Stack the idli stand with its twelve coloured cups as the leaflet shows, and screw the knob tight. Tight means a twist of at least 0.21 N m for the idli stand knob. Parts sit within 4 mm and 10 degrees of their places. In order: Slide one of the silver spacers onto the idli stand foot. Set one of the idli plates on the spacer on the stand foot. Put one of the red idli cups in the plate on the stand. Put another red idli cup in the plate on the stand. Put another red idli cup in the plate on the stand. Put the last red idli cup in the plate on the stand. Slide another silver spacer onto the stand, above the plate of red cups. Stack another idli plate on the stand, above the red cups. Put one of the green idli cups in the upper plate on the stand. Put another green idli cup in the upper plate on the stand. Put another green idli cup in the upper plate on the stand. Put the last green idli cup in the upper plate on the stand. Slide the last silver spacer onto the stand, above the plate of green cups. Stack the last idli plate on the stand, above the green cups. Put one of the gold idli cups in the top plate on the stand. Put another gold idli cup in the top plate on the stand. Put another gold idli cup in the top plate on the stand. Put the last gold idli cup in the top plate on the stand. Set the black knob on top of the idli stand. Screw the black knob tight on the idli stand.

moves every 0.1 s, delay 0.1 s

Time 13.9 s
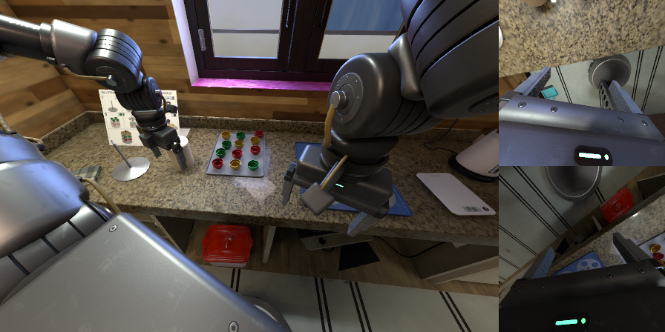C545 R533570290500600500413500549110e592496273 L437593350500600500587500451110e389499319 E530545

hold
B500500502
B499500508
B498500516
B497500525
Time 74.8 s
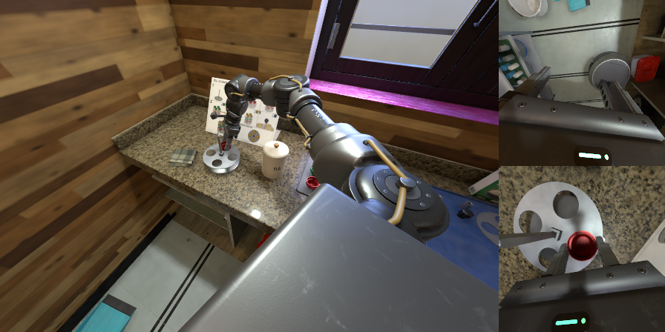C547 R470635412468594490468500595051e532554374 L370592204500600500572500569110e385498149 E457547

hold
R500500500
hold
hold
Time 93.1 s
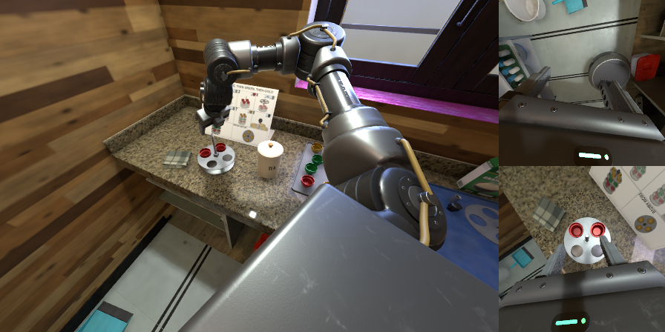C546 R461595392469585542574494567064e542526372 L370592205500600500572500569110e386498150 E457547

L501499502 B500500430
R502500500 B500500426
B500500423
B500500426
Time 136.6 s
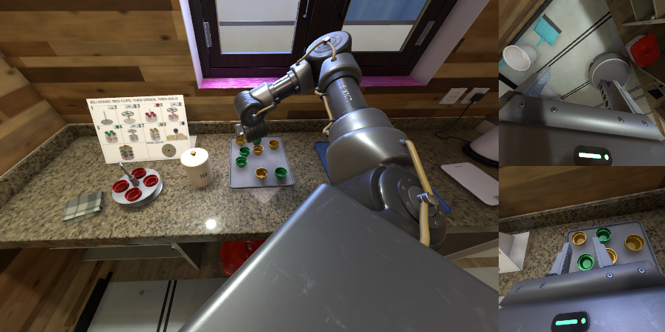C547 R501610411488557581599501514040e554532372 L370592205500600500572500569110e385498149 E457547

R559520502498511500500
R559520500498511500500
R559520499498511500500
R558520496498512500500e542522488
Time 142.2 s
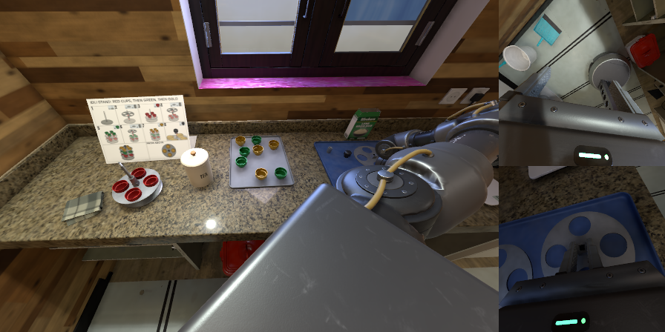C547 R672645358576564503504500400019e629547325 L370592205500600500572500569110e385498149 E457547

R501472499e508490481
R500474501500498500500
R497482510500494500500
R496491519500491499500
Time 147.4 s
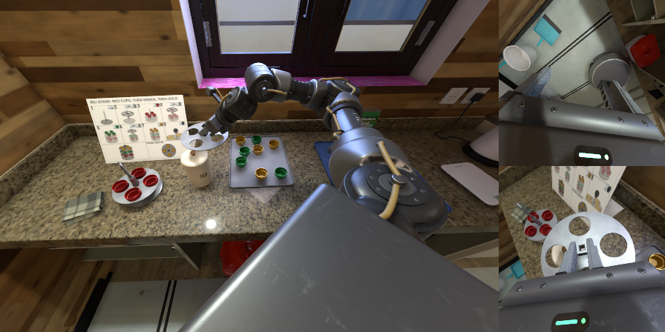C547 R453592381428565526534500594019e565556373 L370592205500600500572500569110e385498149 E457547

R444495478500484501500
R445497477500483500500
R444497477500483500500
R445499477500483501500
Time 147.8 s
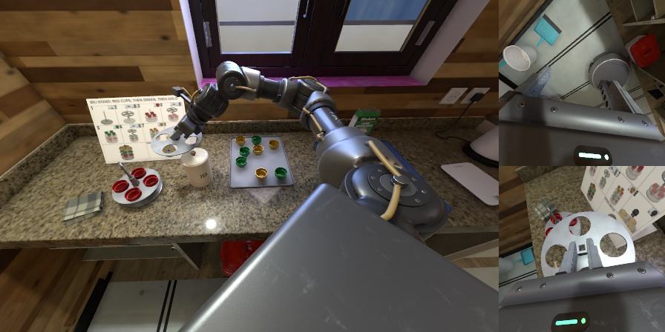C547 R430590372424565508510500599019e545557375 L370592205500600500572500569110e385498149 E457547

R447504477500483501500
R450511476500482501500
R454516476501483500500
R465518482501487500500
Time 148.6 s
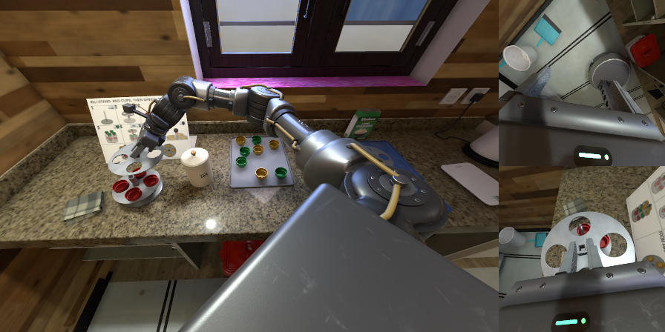C547 R399599358426564480473500596019e512560368 L370592205500600500572500569110e386498149 E457547

R501500500
hold
R497499499
R492499498
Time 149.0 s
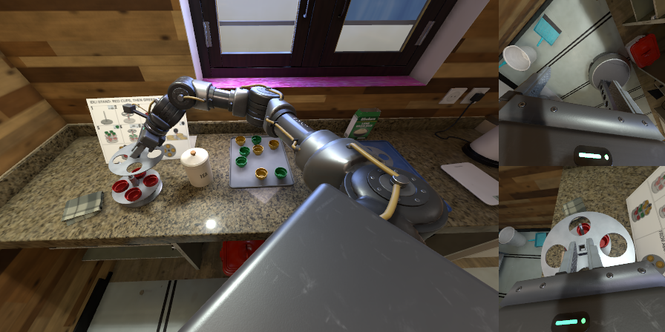C547 R399599358426564480473500596019e512560368 L370592205500600500572500569110e385498149 E457547

R484500495
R476500492
R470500490
R469500491
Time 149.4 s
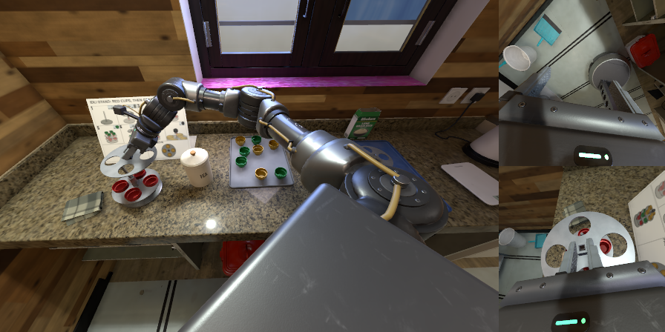C547 R391599355426565479473500596019e506559365 L369592205500600500572500569110e385498149 E457547

R476501493
R487503496
R496503499
hold
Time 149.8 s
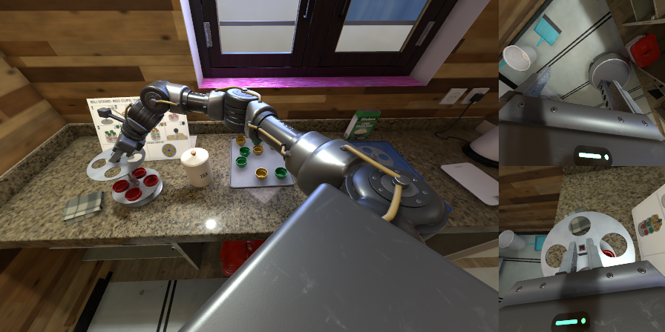C547 R383600353426565480473500596019e496558361 L370592205500600500572500569110e385498149 E457547

R501500500
hold
hold
R500499500
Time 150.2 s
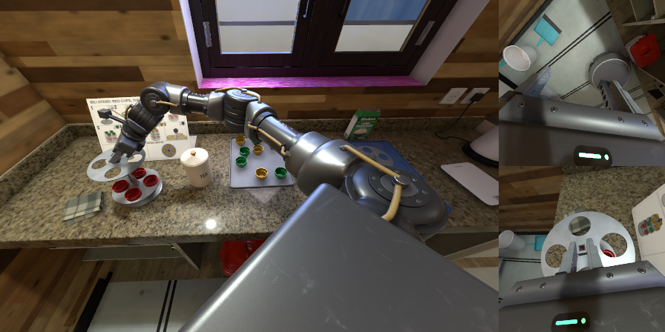C547 R383600353426565480473500596019e496558360 L370592205500600500572500569110e385498149 E457547

R500500501
R500502502
R500503501
R500502500
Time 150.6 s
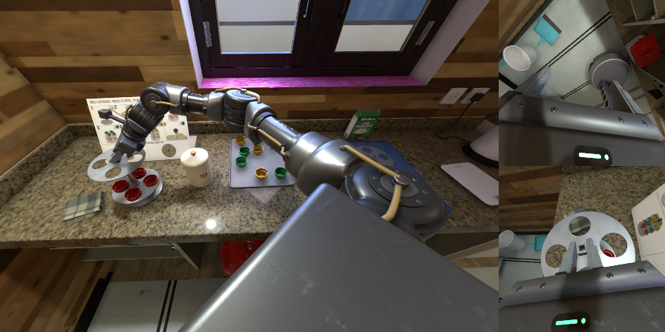C547 R383601353426565480473500596019e496559360 L370592205500600500572500569110e385498149 E457547

hold
R500502500
R501504500
R501504500
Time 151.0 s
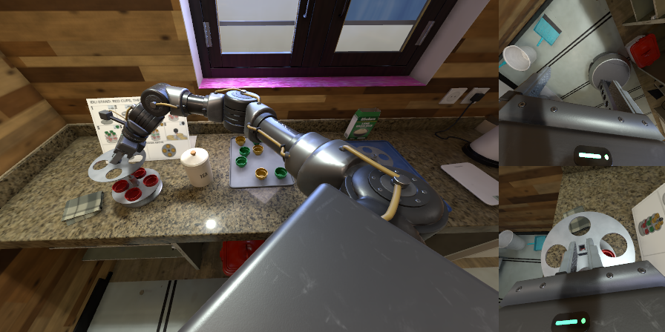C547 R383602353426565480473500596019e495559360 L370592205500600500572500569110e385498149 E457547

hold
R500499500
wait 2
R500502500
R500505501
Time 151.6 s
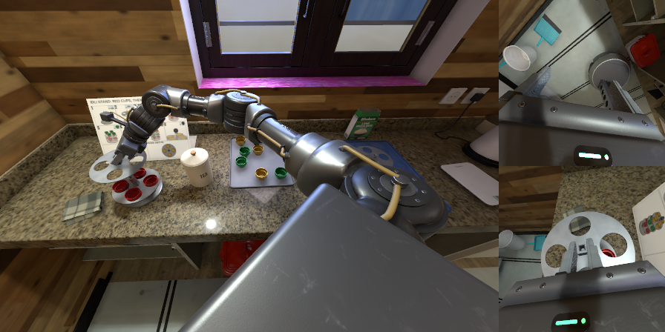C547 R383603353426565480473500596019e496560360 L370592205500600500572500569110e385498149 E457547

R500509501
R500513500
R501521501
R501527501
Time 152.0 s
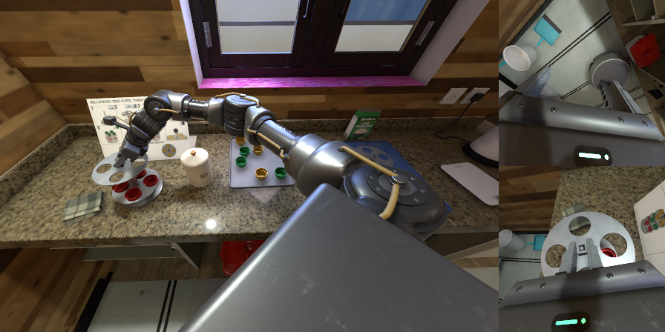C547 R383607353426565480473500596019e495562360 L370592205500600500572500569110e385498149 E457547

R501531501
R500531500
R500523500
R500514500
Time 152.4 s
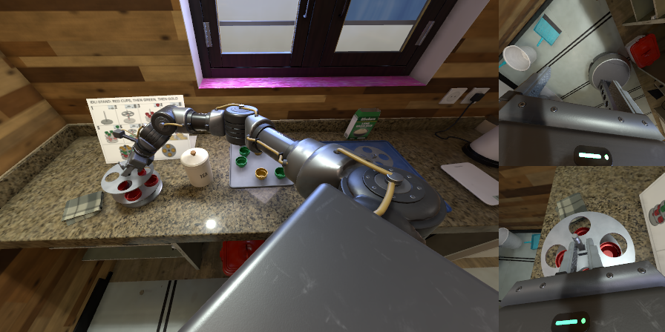C547 R383620353426565480473500596019e495569358 L370592205500600500572500569110e385498149 E457547

R501505500
hold
hold
R500500500499500500517
hold
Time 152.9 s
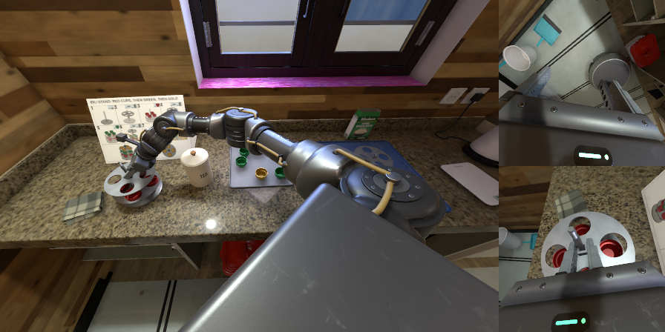C547 R383622353426565480473500596019e495571358 L370592205500600500572500569110e385498149 E457547

hold
hold
hold
hold
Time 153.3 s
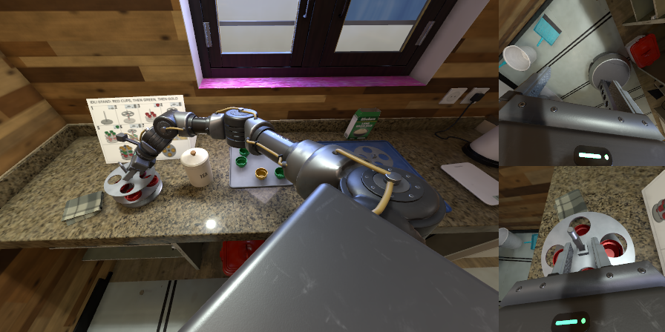C547 R383622353426564479473501596036e495571358 L370592205500600500572500569110e385498149 E457547

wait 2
R510491502500500500528
R520482505
R525473509500502501500
R525468509500505501500
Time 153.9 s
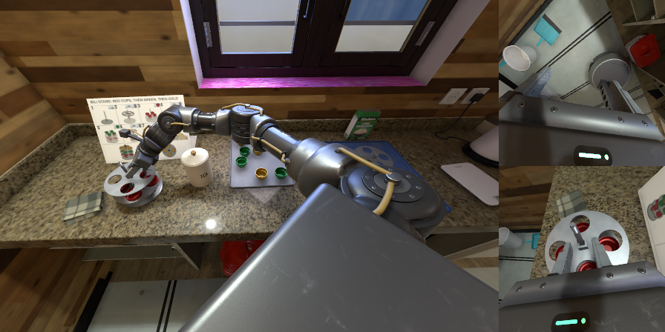C547 R388618355426564480474501597044e500570361 L370592205500600500572500569110e385498149 E457547

R525461511500509501500
R525455513500512501500
R529456514500514501500
R534460516500515501500
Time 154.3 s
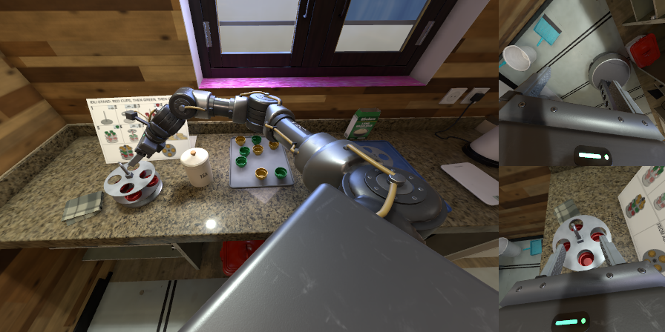C547 R398601360423563490488500599064e512564368 L370592205500600500572500569110e385498149 E457547

R542469517500515501500
R548477518500515502500
R553487517500515502500
R555494515499515501500
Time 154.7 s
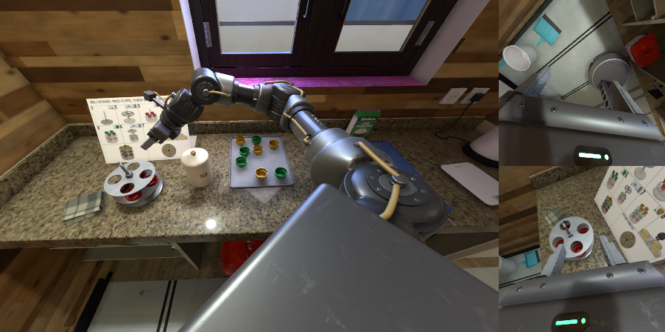C547 R416589367421561508509500600064e527559373 L370592205500600500572500569110e385498149 E457547

R555500514499514500500
R556504514500513499500
R556507514500512498500
R556509514499512498500e546494496
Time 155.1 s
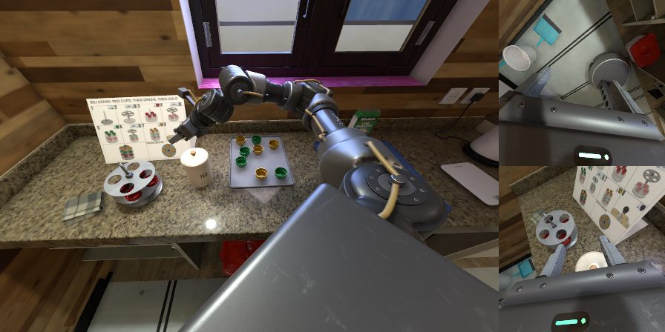C547 R439589373424561523529500596064e547558375 L370592205500600500572500569110e385498149 E457547

R555514514499513498500
R555518513499514498500
R552522513499515498500
R549524514499515498500
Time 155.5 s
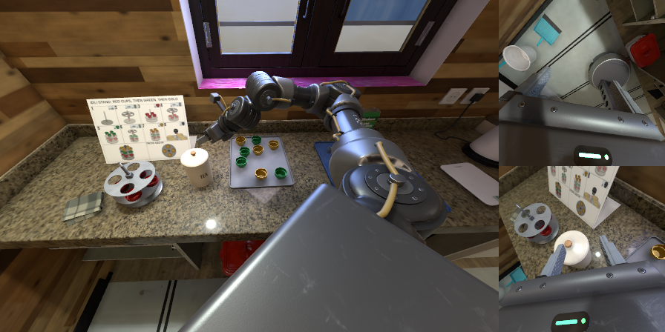C547 R461595379431563536546500589064e566558373 L370592205500600500572500569110e385498149 E457547

R547529515499516499500
R544534516499515499500
R539540516500514499500
R532544516500514499500
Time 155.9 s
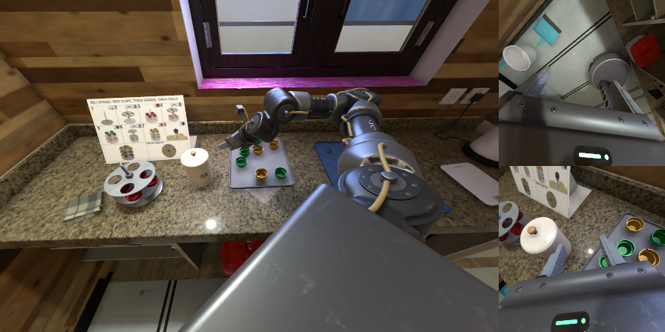C547 R480608385441564549564501576064e580561368 L370592205500600500572500569110e385498149 E457547

R525547515500512500500
R519548514500510500500
R513540511500508500500
R507529508500506500500e500511498
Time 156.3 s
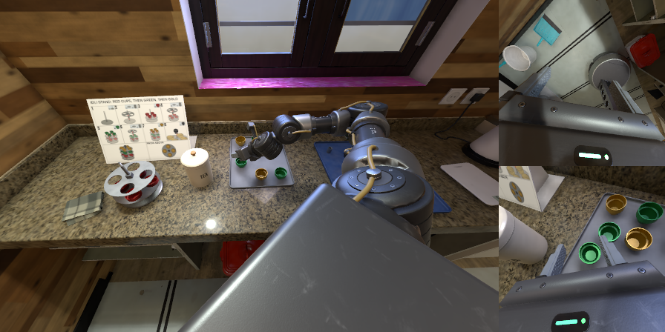C547 R490627391451565558576500565064e588568363 L370592205500600500572500569110e385498149 E457547

R502516504e498505500
hold
R499500500
hold
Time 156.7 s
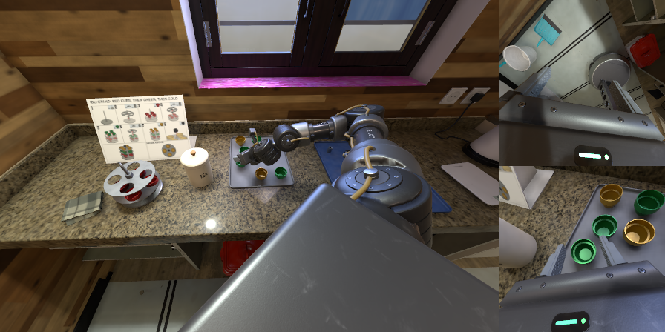C547 R491632393453564560579500562064e588570363 L370592205500600500572500569110e385498149 E457547

hold
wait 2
R498500500
hold
hold
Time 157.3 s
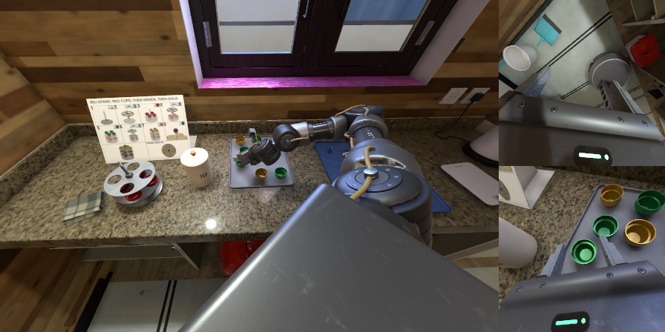C547 R490632393452564560578500562064e588571363 L370592205500600500572500569110e385498149 E457547

hold
R500503500
R500507500
R499513499
R499516500
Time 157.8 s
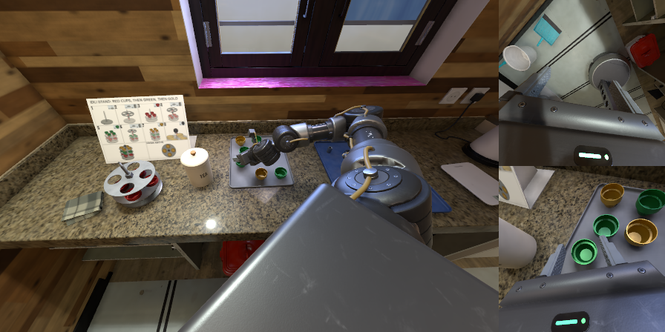C547 R490634393452564560579500562064e587571363 L370592205500600500572500569110e385498149 E457547

R499514500
R499510501
R499505500501500500500
hold
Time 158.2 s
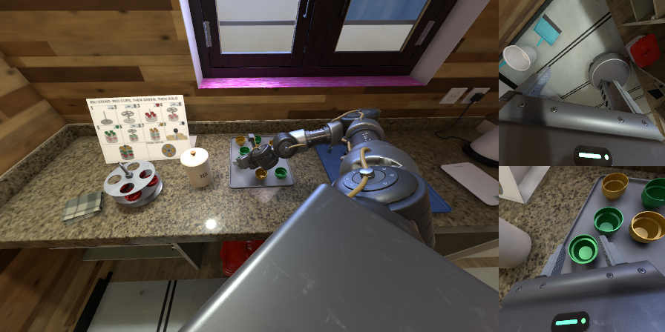C547 R490639393453565560578500562064e587574363 L370592205500600500572500569110e385498149 E457547

hold
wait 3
R501499500
hold
hold
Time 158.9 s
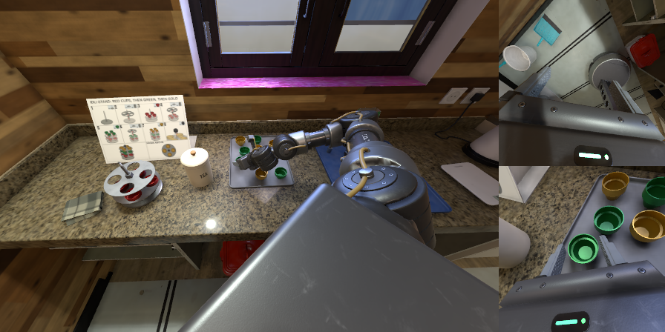C547 R490640393453564560579500562064e587575362 L370592205500600500572500569110e385498149 E457547

hold
R500500501500500500460
R500500501500500500460
R500500500500500500460
R500500499500500500490
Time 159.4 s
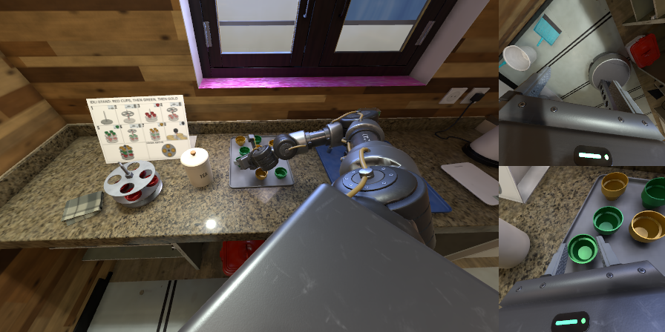C547 R490640393453564560579500562052e587575362 L370592205500600500572500569110e385498149 E457547

R500500500500500500490
R500500500500500500490
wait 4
R500489500
R499476501
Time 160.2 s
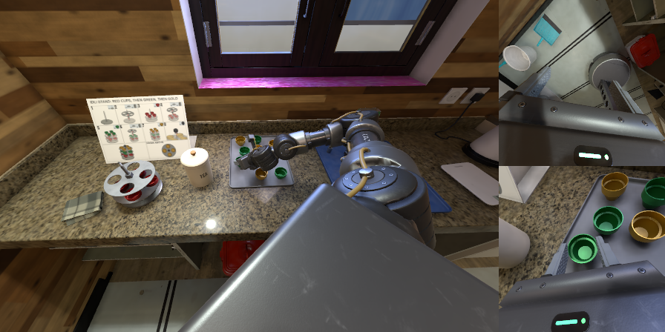C547 R490640393453564560579500562051e587575362 L370592205500600500572500569110e385498149 E457547

R498466502500499500500
R496463502
R493467502500499500500
R492475502500498500500
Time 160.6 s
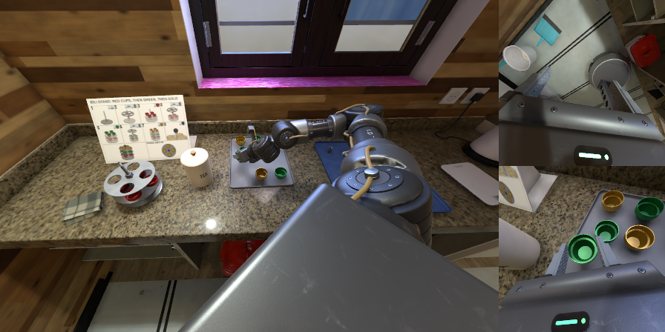C547 R489628394452564560578500563051e587569364 L370592205500600500572500569110e385498149 E457547

R494486501
hold
hold
hold
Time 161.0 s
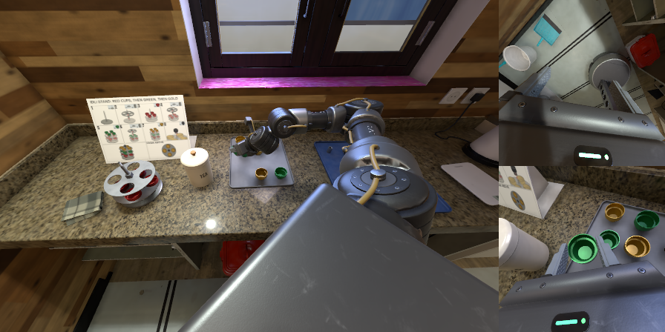C547 R487621394451564559577500564051e585567365 L370592205500600500572500569110e385498149 E457547

R493488500501499501500
R484474500501497501500
R475460500501496501500
R469455500502495501500e471481514
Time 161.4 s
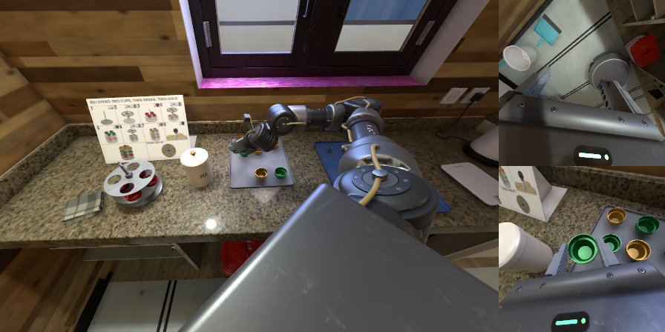C547 R484616394449563559575500566051e582566366 L369592205500600500572500569110e385498149 E457547

R465453496502494501500
R462455492502493502500
R459461484502493502500
R455467478502494502500e452478510
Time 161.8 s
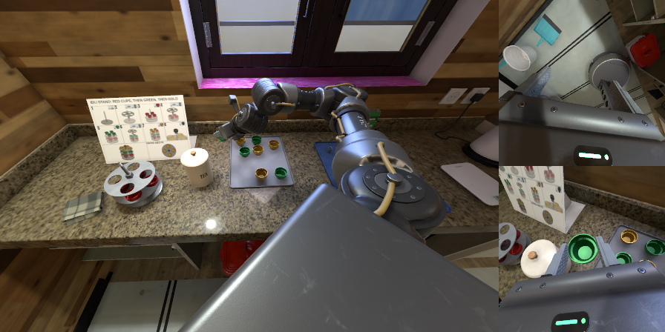C547 R470598392443560556570500572051e569558372 L370592205500600500572500569110e385498149 E457547

R451477474501495501500e446470508
R449485472500496500500e442461504
R450493470500497499500e441459498
R451497468499498499500e438462493
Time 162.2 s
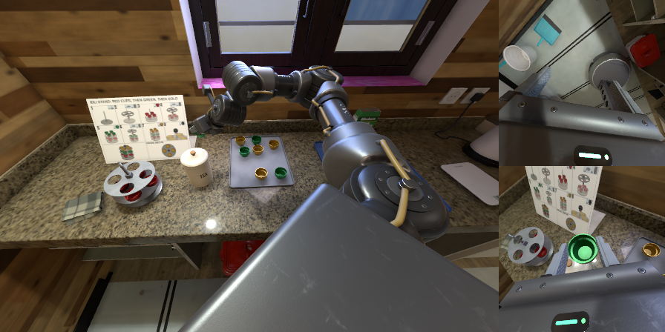C547 R451587382438558552564500577051e548547375 L370592205500600500572500569110e385498149 E457547

R452502466499498499500e437469488
R453506465499498499500e438481485
R453511465499498499500e440493483
R453514465499497499500
